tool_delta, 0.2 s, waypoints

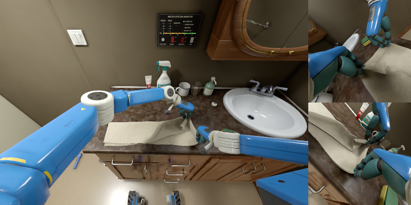R 244 604 297, 0 100 1, -13 -1 99, 0, tips 14 39 125, 21 47 124, 8 50 125. L 196 565 425, 18 98 0, -98 18 4, 0, tips 14 -37 125, 21 -50 126, 2 -49 125. Base. Head 0 46. Camera 1453, 0 72 70, 100 0 0

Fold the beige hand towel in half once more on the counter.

R500500500t504522490i498490494m497496496 L500500500t505465483i497524487m503510494 B500500500
